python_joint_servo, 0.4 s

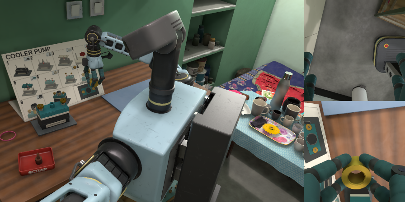R joints 77 58 -63 89 -98 106 55, 508 -344 158, 0 -1 -100, -89 45 0, 9, tips 19 -12 130, 19 14 130, -19 19 131, -19 -16 131. L joints 30 119 -27 112 -64 87 -83, 337 471 221, 0 0 -100, 0 -100 0, 112, tips 19 66 131, 19 -66 131, -19 -66 131, -19 66 131. Torso joints 639. Base. Camera -160 576 811, 32 -78 -55, -89 -44 11
right.servo_j([1.336, 1.017, -1.094, 1.553, -1.708, 1.847, 0.951])
right.gripper.move(0.009)
right.move_thumb(0.019, -0.012, 0.130)
right.move_index(0.019, 0.014, 0.130)
right.move_middle(-0.019, 0.019, 0.131)
right.move_ring(-0.019, -0.016, 0.131)
left.servo_j([0.531, 2.077, -0.467, 1.949, -1.125, 1.520, -1.452])
left.gripper.move(0.112)
left.move_thumb(0.019, 0.066, 0.131)
left.move_index(0.019, -0.066, 0.131)
left.move_middle(-0.019, -0.066, 0.131)
left.move_ring(-0.019, 0.066, 0.131)
torso.move(0.639)
base.move(0.000, 0.000, 0.000)

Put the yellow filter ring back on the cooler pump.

right.servo_j([1.403, 0.665, -1.143, 1.361, -1.777, 1.856, 1.100])
right.gripper.move(0.000)
right.move_thumb(0.018, -0.006, 0.128)
right.move_index(0.019, 0.006, 0.127)
right.move_middle(-0.019, 0.005, 0.126)
right.move_ring(-0.019, -0.004, 0.126)
left.servo_j([0.533, 2.078, -0.470, 1.949, -1.124, 1.520, -1.453])
